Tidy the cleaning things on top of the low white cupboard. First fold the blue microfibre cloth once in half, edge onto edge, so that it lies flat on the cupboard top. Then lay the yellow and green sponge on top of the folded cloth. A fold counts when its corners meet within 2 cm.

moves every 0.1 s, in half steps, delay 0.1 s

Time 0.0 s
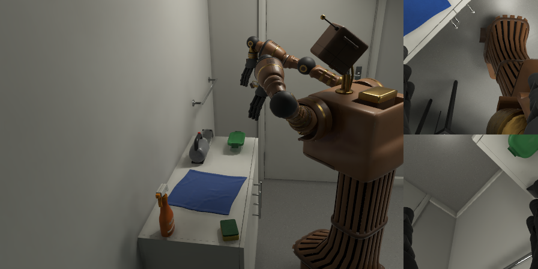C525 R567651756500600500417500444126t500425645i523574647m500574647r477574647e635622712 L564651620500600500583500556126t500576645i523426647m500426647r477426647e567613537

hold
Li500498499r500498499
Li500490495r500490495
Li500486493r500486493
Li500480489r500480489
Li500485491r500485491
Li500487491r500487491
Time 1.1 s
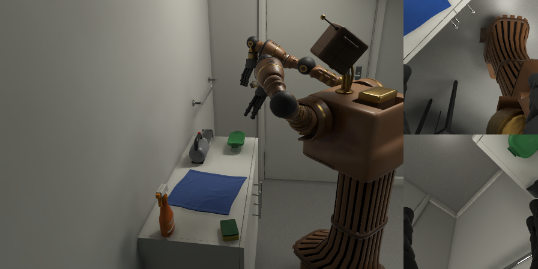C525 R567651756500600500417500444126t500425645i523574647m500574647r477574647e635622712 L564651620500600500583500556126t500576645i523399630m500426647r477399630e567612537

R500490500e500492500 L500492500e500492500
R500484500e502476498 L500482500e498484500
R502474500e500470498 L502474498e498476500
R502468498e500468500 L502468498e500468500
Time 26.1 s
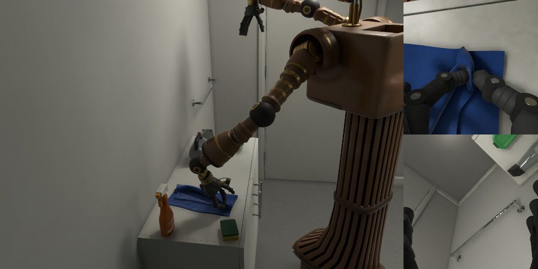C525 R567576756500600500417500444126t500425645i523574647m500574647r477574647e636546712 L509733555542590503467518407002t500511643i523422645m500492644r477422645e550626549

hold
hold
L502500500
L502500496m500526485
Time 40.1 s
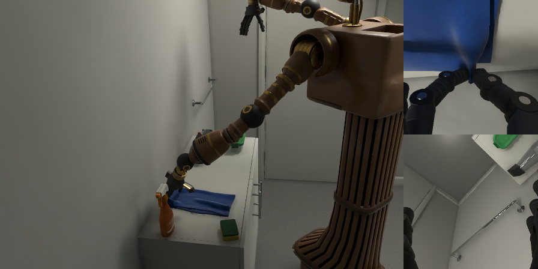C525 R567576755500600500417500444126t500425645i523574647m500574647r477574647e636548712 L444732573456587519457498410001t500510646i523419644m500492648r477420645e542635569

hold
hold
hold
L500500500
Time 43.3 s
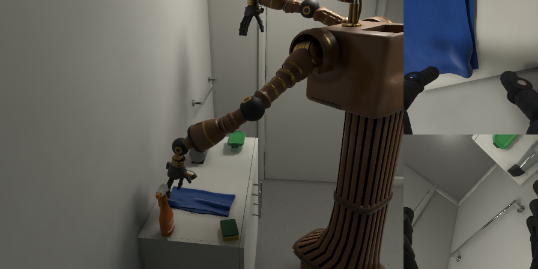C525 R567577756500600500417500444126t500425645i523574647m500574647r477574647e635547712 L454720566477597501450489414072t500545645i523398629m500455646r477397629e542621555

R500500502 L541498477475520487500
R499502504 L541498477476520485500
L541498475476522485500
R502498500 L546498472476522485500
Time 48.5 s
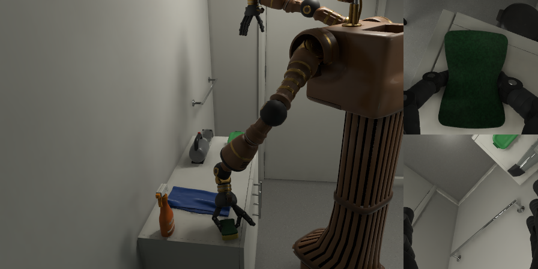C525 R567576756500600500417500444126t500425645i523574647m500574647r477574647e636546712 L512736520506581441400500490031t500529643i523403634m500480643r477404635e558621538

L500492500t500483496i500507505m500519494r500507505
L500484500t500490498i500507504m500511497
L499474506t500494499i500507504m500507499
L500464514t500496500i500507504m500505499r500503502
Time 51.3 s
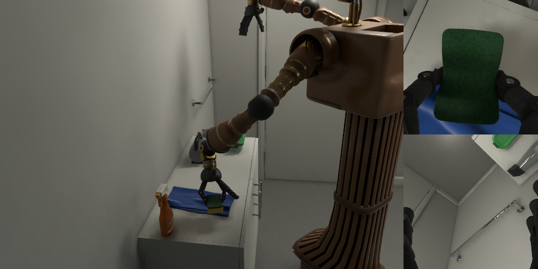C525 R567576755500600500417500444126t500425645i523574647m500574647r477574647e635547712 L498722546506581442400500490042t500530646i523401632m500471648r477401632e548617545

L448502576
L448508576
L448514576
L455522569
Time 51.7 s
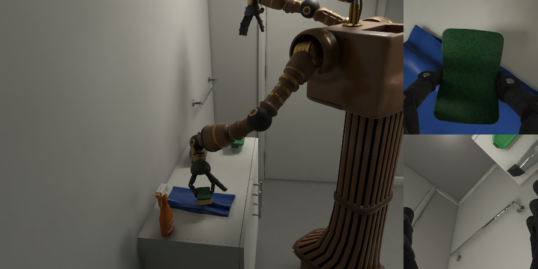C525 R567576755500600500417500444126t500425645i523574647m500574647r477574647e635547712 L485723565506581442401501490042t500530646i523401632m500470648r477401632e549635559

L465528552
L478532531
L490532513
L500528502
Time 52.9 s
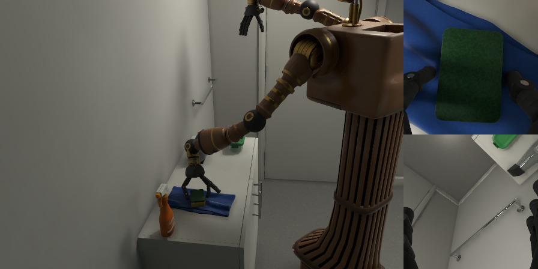C525 R567576756500600500417500444126t500425645i523574647m500574647r477574647e635548713 L479733575506581441400500490079t500549645i523397629m500452647r477397629e547646583

Lt500501500
R502498498 Lm500501500
R502498500e504488497
Re504488497
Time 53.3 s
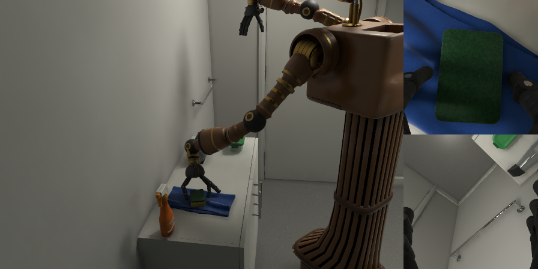C525 R567576755500600500417500444126t500425645i523574647m500574647r477574647e635548713 L479733575506581441400500490082t500551645i523397629m500451647r477397629e547646583

hold
hold
L500472498510500501500
L502442496518500504500
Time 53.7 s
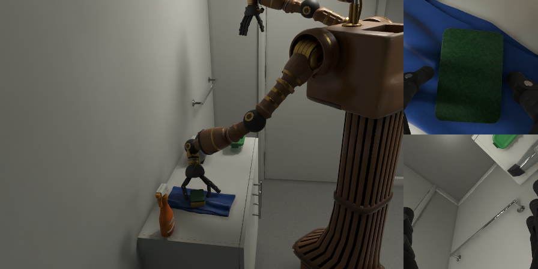C525 R567576756500600500417500444126t500425645i523574647m500574647r477574647e635547712 L479733575506581441400500490082t500551645i523397629m500451646r477397629e547646583

L510420497516502504500
R505496495 L524412501512502502500
L535412507504500499500
R502500502 L547420514496498498500
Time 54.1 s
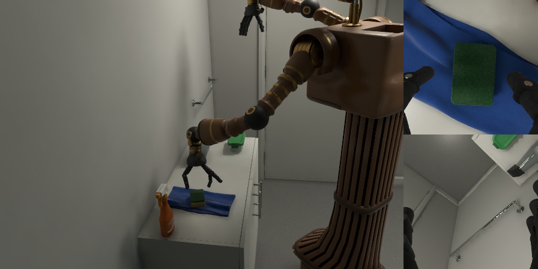C525 R567576755500600500417500444126t500425645i523574647m500574647r477574647e635547712 L482716574502587450400498491082t500551645i523397629m500451646r477397629e546634561

R499502506 L552436521487498494500
L552454521481498494500
L533474510
L512490500496500498500
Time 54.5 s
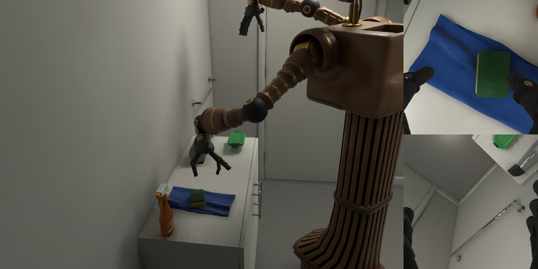C525 R567577756500600500417500444126t500425645i523574647m500574647r477574647e636546712 L492704579505582442400499491082t500551645i523397629m500451646r477397629e544623554

L502498496498500498500
L502500496
hold
hold
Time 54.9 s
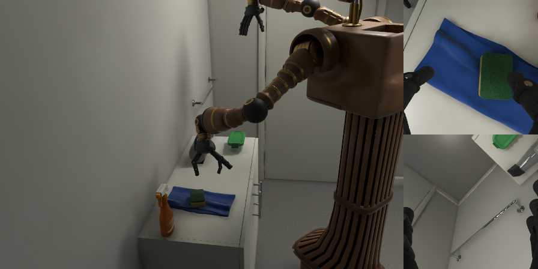C525 R567576755500600500417500444126t500425645i523574647m500574647r477574647e636546712 L493703578505581441400500491082t500551645i523397629m500451646r477397629e544623554

hold
hold
L500500498
hold
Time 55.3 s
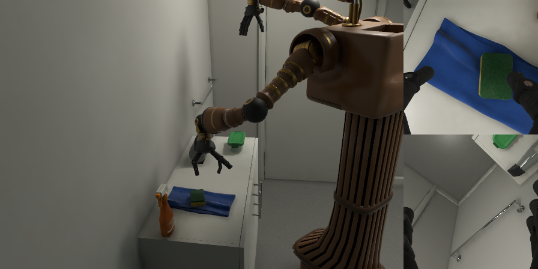C525 R567576756500600500417500444126t500425645i523574647m500574647r477574647e636546712 L493703578505581441400500491082t500551645i523397629m500451646r477397629e543623554

hold
hold
hold
Re496514503
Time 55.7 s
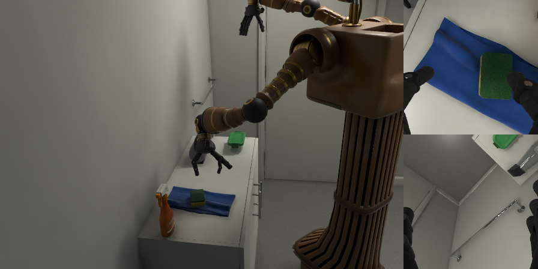C525 R567576755500600500417500445126t500425645i523574647m500574647r477574647e636546712 L493703578505581441400500491082t500551645i523397629m500451646r477397629e543623554

R498500500e496514503
Re500506502
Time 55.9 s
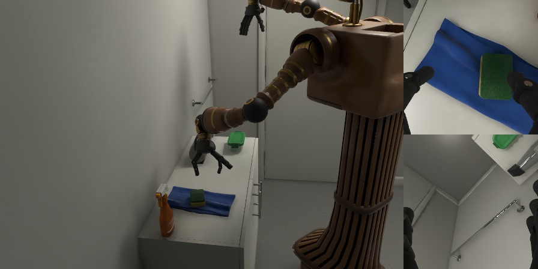C525 R567576755500600500417500444126t500425645i523574647m500574647r477574647e636547712 L493703578505581441400500491082t500551645i523397629m500451646r477397629e544623554

hold
hold
hold
R504498501 L502498500
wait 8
R500500500
hold
hold
R502498498 L500498500
L499500504
R502500502 L499500504
done
